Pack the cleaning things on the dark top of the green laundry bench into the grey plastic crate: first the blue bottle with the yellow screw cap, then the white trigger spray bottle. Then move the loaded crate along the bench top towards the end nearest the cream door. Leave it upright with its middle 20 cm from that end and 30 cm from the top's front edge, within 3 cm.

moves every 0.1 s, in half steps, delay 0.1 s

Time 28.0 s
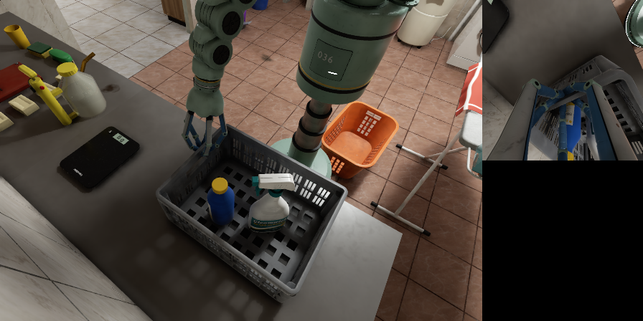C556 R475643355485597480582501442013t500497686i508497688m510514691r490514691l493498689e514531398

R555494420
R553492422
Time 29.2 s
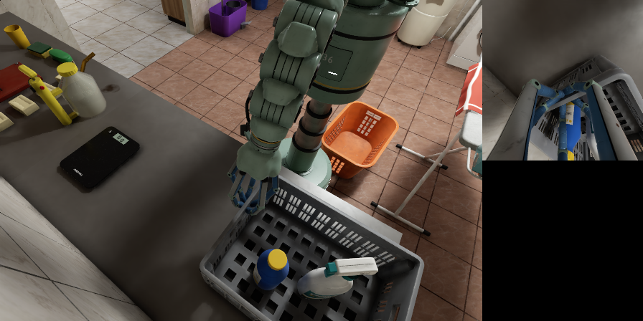C556 R506642314485597481582501442013t500497686i508497688m510514691r490514691l493498689e537541371

R500496502498502498500i468511481r527464476
Ri468511481r527464476
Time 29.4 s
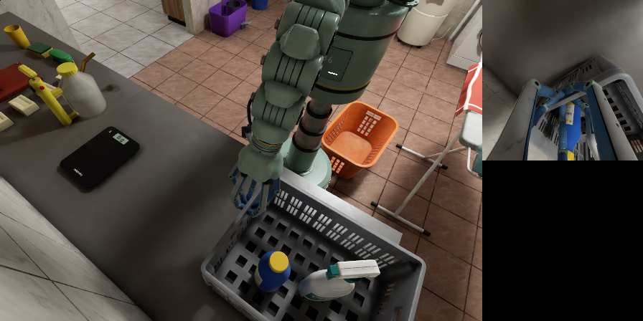C556 R506642313485597480582501442013t500497686i508497688m510514691r490514691l493498689e537542371

R500500502t500513493i475509486m480473484r521472483l526509485
R498498504t500504498i491503496m493490496r508490496l509503496
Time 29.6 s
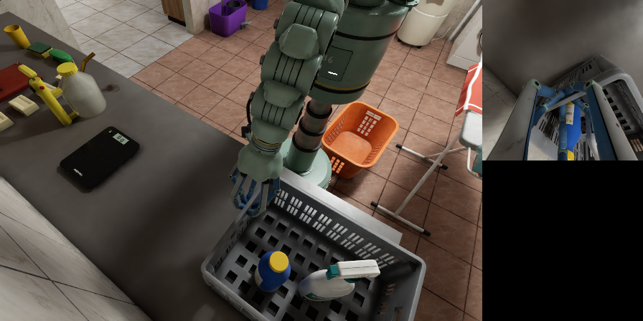C556 R506643313486597480582500442013t500497686i508497688m510514691r490514691l493498689e537542371

R498494506t500499500i501500500m500501500r500501500l499500500
R498490506t500499500l499500500
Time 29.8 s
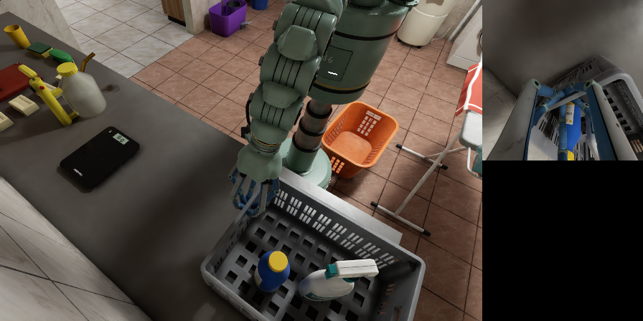C556 R506643314486597480582500442015t500496687i508497689m511515692r489515692l492497690e537542371

R496484506t500501499l501500499
R500458506t500501499i499500499l501500499
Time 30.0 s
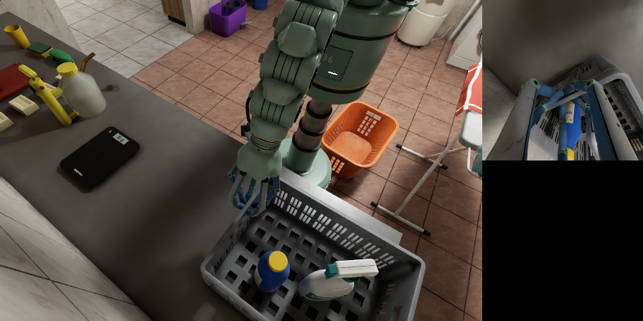C556 R506642314486597480581500442020t500494687i510497689m512517692r487517693l490497690e536541372

R504426506t500499500i501500500m500500499r500500499l499500500
R505400512t500489502i509497501m504505499r497505499l489496501
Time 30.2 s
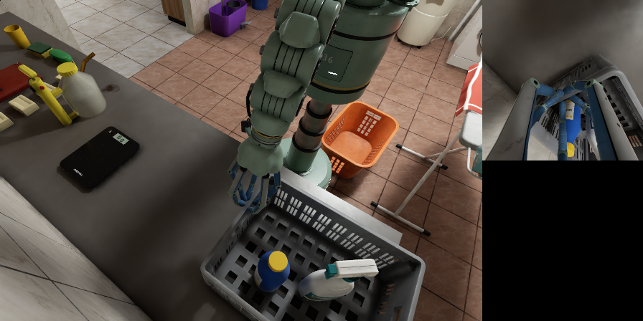C556 R506637314486597479581499442019t500494687i510497689m512517692r488516692l490497690e537538372

R507398516t500480503i516495502m508511500r493510500l483494501
R505410516t500476503i520493502m510514500r491513500l480493501
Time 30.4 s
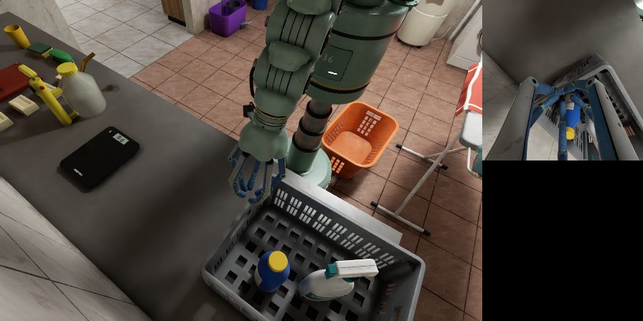C556 R506625316485597479581500442029t500487688i515495690m514520691r486520692l484495691e538529374

R505428512t500478502i519494501m510513500r490513500l481494501
R504458506t500486501i513496500m506508500r494508500
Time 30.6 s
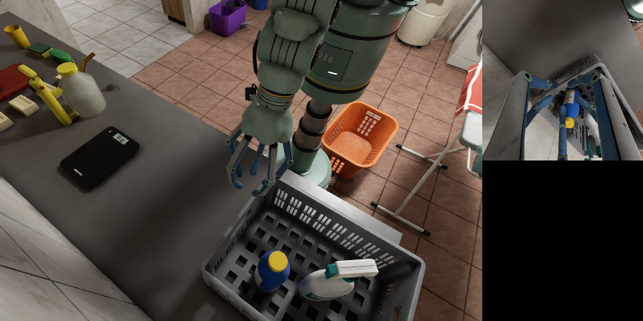C556 R507616317485597479581500442055t500470690i529491691m521529691r480528692l471490691e540520376

Rt500493501i507498500m502502500r498503500
hold
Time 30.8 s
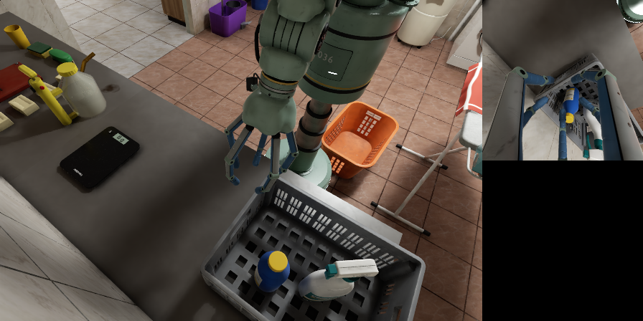C556 R507613318486597479581500442070t500461691i537488691m525534691r476534692l463488692e541516377

Rm499499500
hold
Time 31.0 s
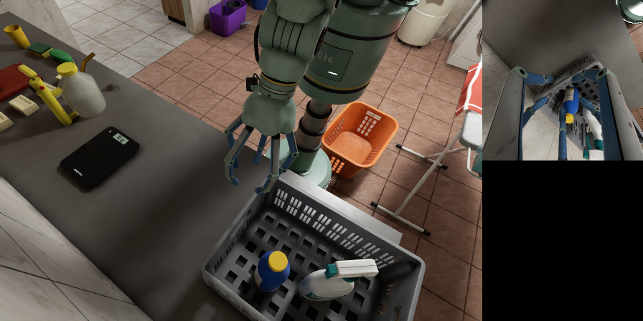C556 R507613318486597480581500442070t500460691i538488691m524534691r476533692l462488692e541517377

hold
hold
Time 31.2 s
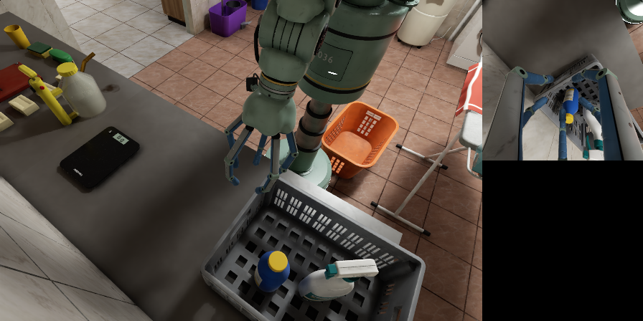C556 R507613318486597480581500442070t500460691i538487691m524533691r476533692l462488692e541517377

hold
hold
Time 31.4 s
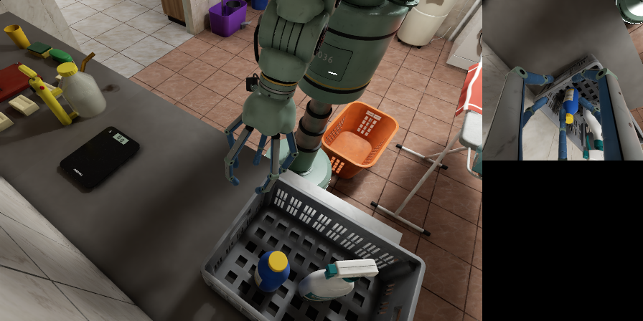C556 R507613318486597480581500442070t500460691i538487691m524533691r476533692l462488692e541517377

hold
hold
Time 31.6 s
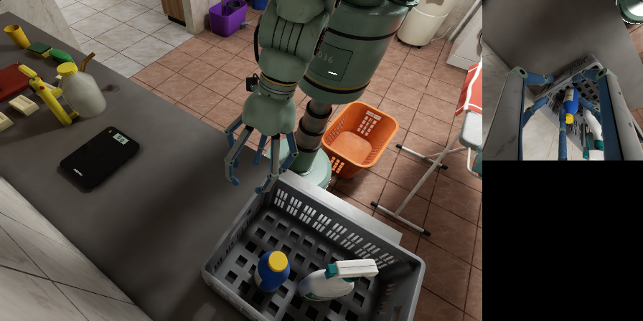C556 R507613318486597480581500442070t500460691i538487691m524533691r476533692l462488692e541517377

hold
hold
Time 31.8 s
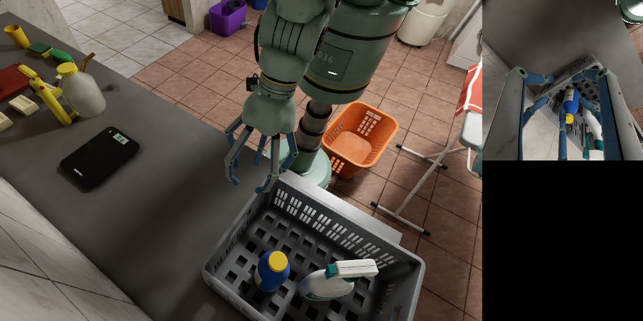C556 R507613318486597480581500442070t500460691i538487691m524533691r476533692l462488692e541517377

done
